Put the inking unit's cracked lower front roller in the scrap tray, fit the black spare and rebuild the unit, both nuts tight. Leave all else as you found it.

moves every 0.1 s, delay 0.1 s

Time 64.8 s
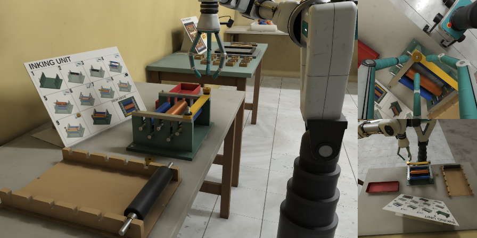C521 R527564514500600499483499401045t500471699i525514699m475514699e578508583

hold
R501502498501502500500
R501506498501504500500
R501511498500507500500
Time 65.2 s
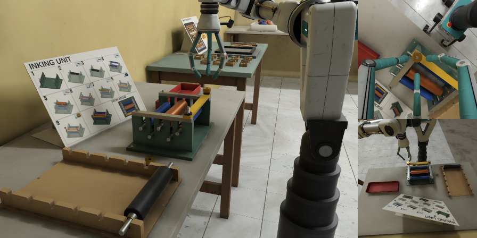C521 R527565514500600500480500402045t500471699i525514699m475514699e578508583

R501514498500510500500
R502517498500513500500
R502519498500514500500
R501518498500513500500
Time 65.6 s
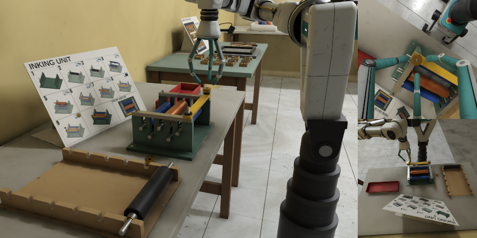C521 R527571514500600500466500406045t500471699i525514699m475514699e579511584

R500516499500511500500e507503502
R500512499500508500500
R501509499500506500500
hold
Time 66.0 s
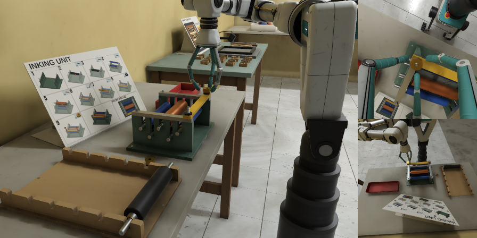C521 R527577514501600500455500411045t500471699i525514699m475514699e579512584

hold
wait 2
Rt500505500i496498500m504499500
hold
Rt500505500i496498500
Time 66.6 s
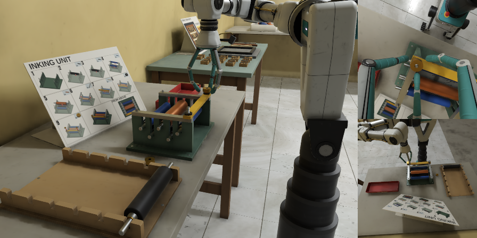C521 R527577514501600500455500411040t500474699i523513699m477513699e580512584

Rt500505500i496498500m503498500
Rt500505500i496498500m503498500
Rt500505500i496498500
Rt500501500i496498500m503498501
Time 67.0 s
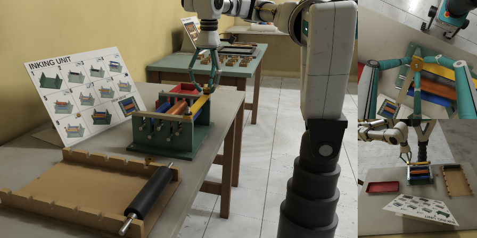C521 R527577514501600500455500411030t500480700i518511699m481511699e580512584

Rt500499500i496498501m503498501
Ri496498500m504498500
R500499499i501500500m501500500
Rt500514496i485491494m516491494
Rt500525491i471483486m529483487
Rt500533486i460477478m539477479
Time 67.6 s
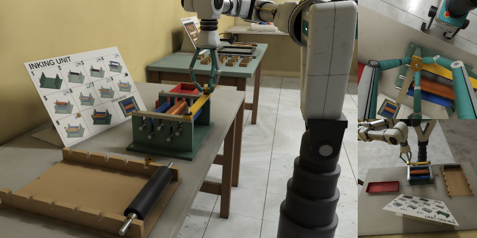C521 R527577514501600500455500411024t500481699i515508699m484509699e580512584

Rt500531487i461478479
Rt500532487i459478478m541476478
Rt500535485i455475474m546473473
R500498498500492500500t500540481i450472468m551470467
R500498498500478500500i450473468
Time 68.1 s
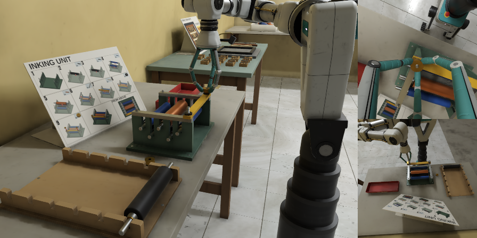C521 R527577514501600499457500410021t500483698i514507699m485510699e580512584

R500498498500466500500m551470468
R500498498500460501500t500539482
R500498498500458501500
R500498497500458500500i449474469
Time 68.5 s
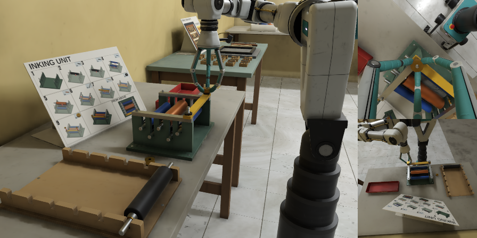C521 R527577514500600499500499400021t500483698i514507698m485510699e580513584

R500498497501453500500e502500501
R499497497501445500500e502499501
R500497497500438500500e503501501
R500497497500434500500i449475469m550469468e504502501
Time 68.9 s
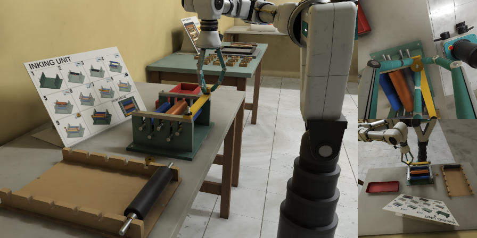C521 R527577514501600500560500420021t500483698i514507699m485510699e580513584

R500497497500433500500e504503501
R500497496500433500500e503502501
R501497496500433500500e504502501
R501497496500432500500i448476468m551469467
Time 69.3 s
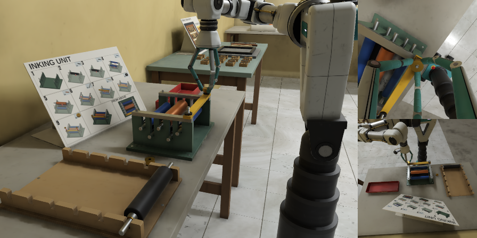C521 R527577515501600501600499490021t500483698i514507699m485510699e579513584

R501497496500432501500
R502497496500433501500
R502497497500433500500
R502497497500433500500e505501501
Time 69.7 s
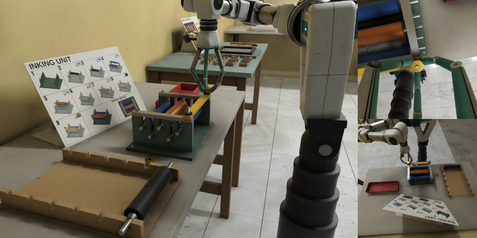C521 R527577514500600501567499574021t500484698i514508698m484510699e579515584

R502497497500433500500e505500501
R502497497500433500500m550470468e506501502
R502497498500433500500e506502501
R502497498500433500500e506503501
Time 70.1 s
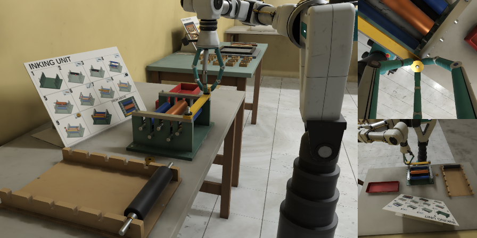C521 R526577514499600501501499600021t500484698i513508698m484510699e578515584

R503497499500433500500e506503501
R503497499500433500500e506503501
R502497499500433500500e506502502
R502497500500433500500e505502500
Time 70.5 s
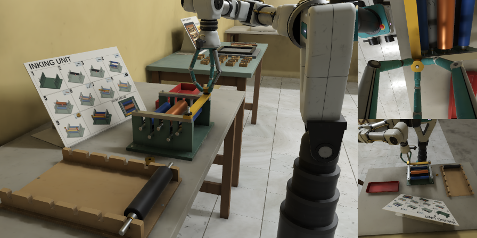C521 R527577514499600500420499560021t500484698i513508698m484510699e579516584

R501497500500433500500e505502501
R501497500500433500500e506502501
R501497500500433500500
R500497500501433500500t500538483i448476468m552471467
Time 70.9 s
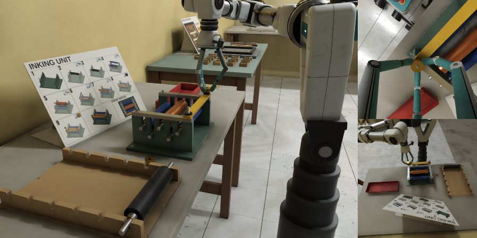C521 R527577514499600499400499492021t500484698i513508698m484510699e579516584

R500497500501445500500
R499497500501467500500
hold
hold
